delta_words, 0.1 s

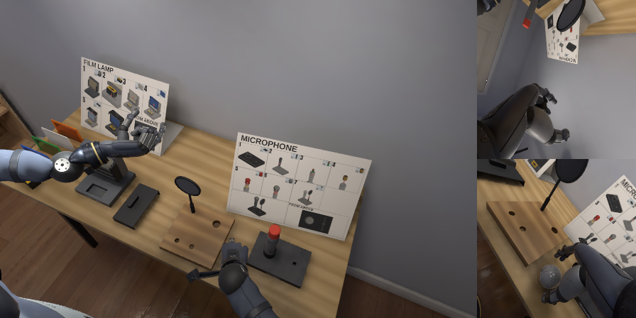R -20 927 320, 0 100 -1, -1 1 100, 79, tips 15 1 125, 24 95 126, 6 96 126, -10 40 65, -21 39 59. L -228 555 566, 39 -31 87, -89 -36 27, 39, tips 16 -10 124, 15 -84 125, 6 -43 74, -10 -40 66, -22 -40 59. Camera 1776, 1 78 62, 100 -1 0

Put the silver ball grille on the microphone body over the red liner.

R down 10 tipaway 0 close 3t500500499i500497499m500496500r500500500l501500501 L right 0 close 1t500500500i500500500m500500500r500500500l500500500
